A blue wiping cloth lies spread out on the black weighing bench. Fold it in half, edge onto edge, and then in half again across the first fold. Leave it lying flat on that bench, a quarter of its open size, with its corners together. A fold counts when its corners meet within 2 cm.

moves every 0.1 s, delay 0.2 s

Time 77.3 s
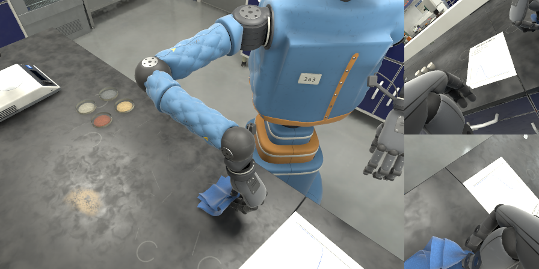C548 R519668348469592523574538444000t514534623i524549624m506550625r487548621e464612404 L602646360500600500541500591060t517491624i527415625m506415624r484415621e690612385

R500484501492500488500
R500485502492500488500
R500486502492500489500
R500487501492500489500
R501488501492500489500
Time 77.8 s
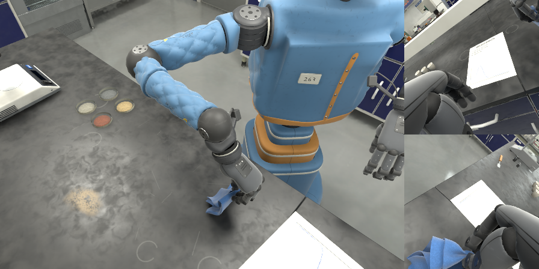C548 R519660348490599507579513440000t514535623i524549624m506550625r487548621e457611416 L602646360500600500541500591060t517491624i527415625m506415624r484415621e690612385

R501489501492500489500
R501489502492500488500
R500490501492500489500
R499491501493500490500
R500493501494500492500
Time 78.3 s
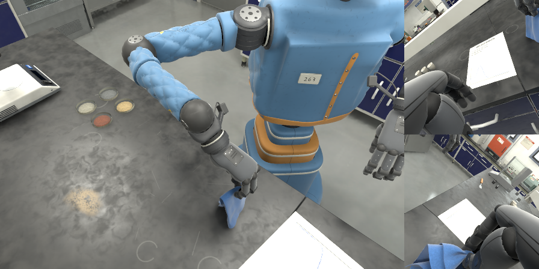C548 R520654347511599491579486441000t514535623i524549624m506551625r487548621e452611427 L602646360500600501541500591060t517491624i527415625m506415624r484415621e690612385

R501495501496500494500
R501496501497500497500
R500498501499500499500
hold
hold
